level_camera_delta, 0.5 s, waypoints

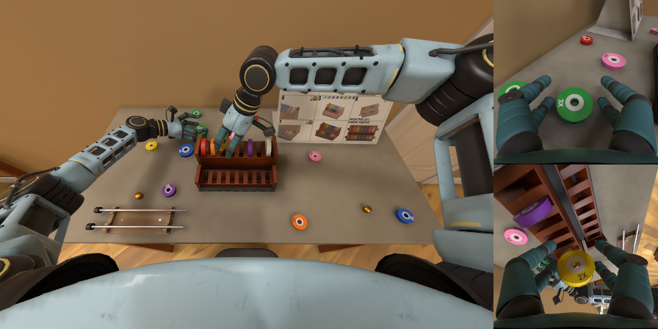R -52 375 305, -35 94 -2, -37 -16 -91, 54, tips 19 -35 131, 19 35 131, -19 36 131, -19 -35 131. L -196 506 500, 79 40 45, 50 0 -87, 70, tips 19 43 131, 19 -43 131, -19 -43 131, -19 43 131. Base. Head 0 58. Camera 540, 0 85 53, 100 0 0

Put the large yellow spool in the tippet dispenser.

R493513532514461487501t500500501i500500500m500490499r500510499 L500500500500500500501t500500500i500500500m500500500r500501500 B500500500
